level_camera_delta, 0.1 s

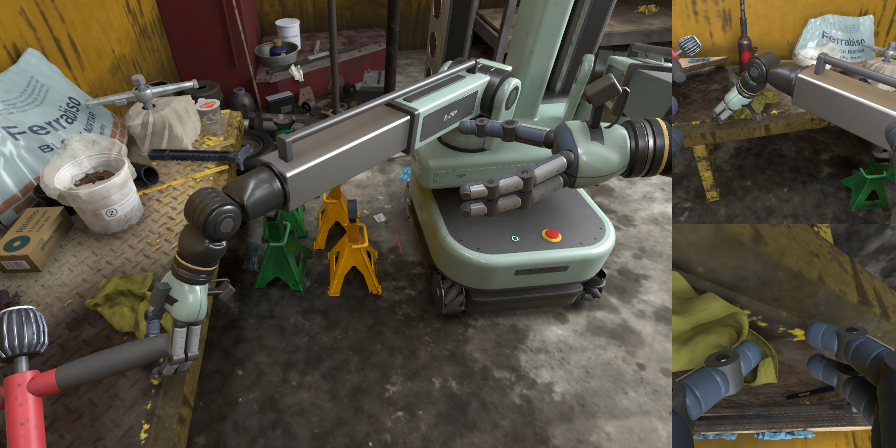R -290 550 307, -44 79 -43, 69 -1 -72, 28, tips 0 -24 145, 12 21 146, -12 22 146. L 146 265 388, -96 18 20, 20 0 98, 126, tips 0 75 145, 12 -74 147, -12 -74 147. Camera 1024, -3 68 73, 100 4 0

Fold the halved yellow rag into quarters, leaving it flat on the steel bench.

R503479500500500500503t500499500i500501500m500501500 L500500500
